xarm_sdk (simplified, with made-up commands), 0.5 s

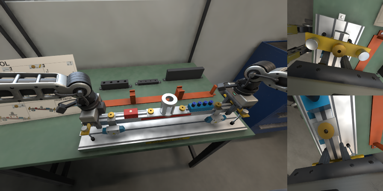R 388 -432 87, 0 0 -100, 100 -1 0, 30. L 390 147 87, 0 0 -100, 100 0 0, 30. Base. Head -7 46. Camera 121 -10 507, 69 -8 -72, -12 -99 0
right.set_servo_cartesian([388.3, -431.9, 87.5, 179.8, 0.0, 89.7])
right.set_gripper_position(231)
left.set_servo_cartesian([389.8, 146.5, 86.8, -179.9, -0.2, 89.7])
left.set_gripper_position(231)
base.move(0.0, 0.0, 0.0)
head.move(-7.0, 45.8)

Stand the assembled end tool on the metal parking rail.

right.set_servo_cartesian([388.2, -430.9, 88.4, 179.8, 0.0, 89.7])
right.set_gripper_position(324)
left.set_servo_cartesian([388.9, 147.7, 86.8, -179.8, -0.2, 89.7])
left.set_gripper_position(336)
